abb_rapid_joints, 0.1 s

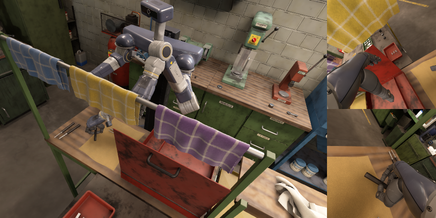R joints 13 65 -80 80 29 -109 109, 539 -92 30, 0 0 -100, 62 -78 0, 2, tips 18 34 106, 19 57 108, 7 45 65, -10 42 58, -22 41 52. L joints 24 98 -34 74 50 -116 28, 562 190 399, 0 0 -100, -100 0 0, 96, tips 15 12 123, 21 -106 124, 4 -106 125, -13 -107 122, -28 -104 102. Torso joints 554. Base. Camera 1013 450 873, -71 -24 -66, -44 89 15
T_ROB_R: MoveAbsJ [12.7,65.4,-80.5,80.3,28.9,-109.0,108.8], vmax, fine, tool0;
T_ROB_R: g_MoveTo 2.3;
T_ROB_R: Set_thumb [17.6,33.7,106.4];
T_ROB_R: Set_index [18.8,57.1,108.0];
T_ROB_R: Set_middle [6.6,44.8,64.7];
T_ROB_R: Set_ring [-10.3,41.8,57.8];
T_ROB_R: Set_little [-21.5,41.3,52.4];
T_ROB_L: MoveAbsJ [24.2,97.9,-34.4,74.0,50.2,-115.6,28.3], vmax, fine, tool0;
T_ROB_L: g_MoveTo 96.0;
T_ROB_L: Set_thumb [15.0,12.0,123.1];
T_ROB_L: Set_index [21.1,-105.7,124.2];
T_ROB_L: Set_middle [4.0,-106.2,125.3];
T_ROB_L: Set_ring [-12.5,-106.9,121.5];
T_ROB_L: Set_little [-28.2,-104.4,102.2];
Set_torso [554.3];
Set_base [0.0,0.0,0.0];

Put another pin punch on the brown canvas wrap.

T_ROB_R: MoveAbsJ [13.5,65.6,-83.2,85.8,29.5,-107.5,106.5], vmax, fine, tool0;
T_ROB_R: g_MoveTo 0.5;
T_ROB_R: Set_thumb [18.5,36.7,104.1];
T_ROB_R: Set_index [19.4,53.8,106.3];
T_ROB_R: Set_middle [6.6,44.9,64.7];
T_ROB_R: Set_ring [-10.5,42.0,57.5];
T_ROB_R: Set_little [-21.2,41.3,52.3];
